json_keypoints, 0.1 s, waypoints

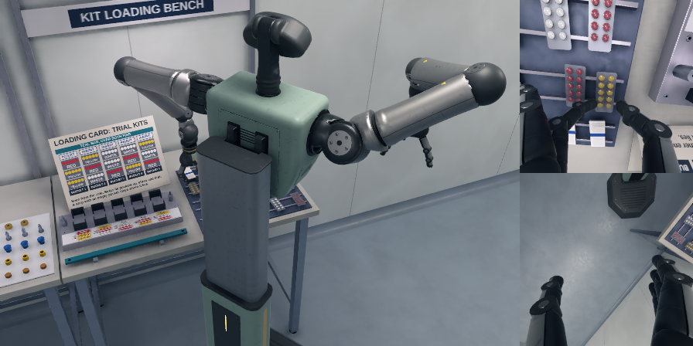R 411 -314 399, 0 0 -100, 0 100 0, 126, tips 0 -75 145, 23 74 147, 0 74 147, -23 74 147. L 243 486 55, 0 0 -100, -84 54 0, 26, tips 0 23 145, 23 -99 132, 0 -21 147, -23 -100 132. Base. Camera -956 -644 1312, 67 44 -60, 56 -83 1
{"right": {"points": [411.0, -313.6, 518.9, 410.8, -386.6, 398.9, 410.9, -240.5, 399.0], "thumb": [0.0, -75.3, 145.1], "index": [23.0, 73.6, 146.7], "middle": [0.0, 73.6, 146.7], "ring": [-23.0, 73.6, 146.7]}, "left": {"points": [243.1, 486.0, 175.4, 223.1, 498.3, 55.4, 262.0, 473.4, 55.3], "thumb": [0.0, 22.9, 145.0], "index": [23.0, -99.2, 132.2], "middle": [0.0, -21.0, 146.6], "ring": [-23.0, -99.9, 131.6]}, "base": [0.0, 0.0, 0.000]}

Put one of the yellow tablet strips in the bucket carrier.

{"right": {"points": [411.6, -314.0, 518.6, 411.4, -387.0, 398.6, 411.5, -240.9, 398.7]}, "left": {"points": [245.1, 483.1, 153.0, 225.0, 495.8, 33.1, 264.0, 470.3, 32.9], "thumb": [0.0, 23.0, 145.4], "index": [23.0, -102.1, 129.4], "middle": [0.0, -21.3, 146.7], "ring": [-23.0, -103.5, 127.9]}, "base": [-0.2, 0.2, 0.000]}
